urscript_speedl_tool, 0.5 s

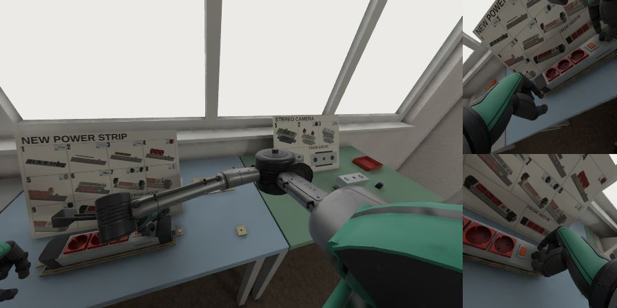R -196 438 258, 0 100 0, -11 0 99, 15, tips 15 26 124, 15 69 126, 6 44 74, -10 40 66, -21 39 59. L -381 406 110, 0 100 0, 30 0 -95, 6, tips 15 -31 125, 16 -62 126, 6 -43 74, -10 -40 66, -21 -39 60. Base. Camera 508, 5 55 83, 100 -9 0

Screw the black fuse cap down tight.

speedl(in_tool([-0.003, -0.001, 0.000, 0.00, -0.01, -0.57]), a=5) # right
rq_move(216) # right
set_thumb([0.000, 0.000, 0.000]) # right
set_index([0.000, 0.000, 0.000]) # right
set_middle([0.000, 0.000, 0.000]) # right
set_ring([0.000, 0.000, 0.000]) # right
set_little([0.000, 0.000, 0.000]) # right
speedl(in_tool([0.000, 0.000, 0.000, 0.00, 0.00, 0.00]), a=5) # left
rq_move(239) # left
set_thumb([0.000, 0.000, 0.000]) # left
set_index([0.000, 0.000, 0.000]) # left
set_middle([0.000, 0.000, 0.000]) # left
set_ring([0.000, 0.000, 0.000]) # left
set_little([0.000, 0.000, 0.000]) # left
set_base([0.000, 0.000, 0.000])
